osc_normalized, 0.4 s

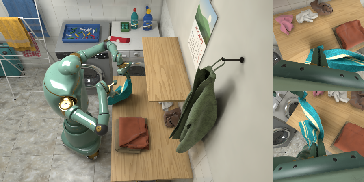R 403 -90 1129, 36 35 -87, 69 -72 0, 3. L 526 74 1128, 43 -30 -85, -57 -82 0, 3. Base. Camera 482 -1067 2450, 6 60 -80, 100 -6 3

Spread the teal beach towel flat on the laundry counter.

[0.045, -0.021, 0.293, 0.089, -0.089, 0.037, 0.99, -0.113, 0.212, 0.295, -0.046, -0.079, 0.000, 0.98, 0.000, 0.000, 0.000]
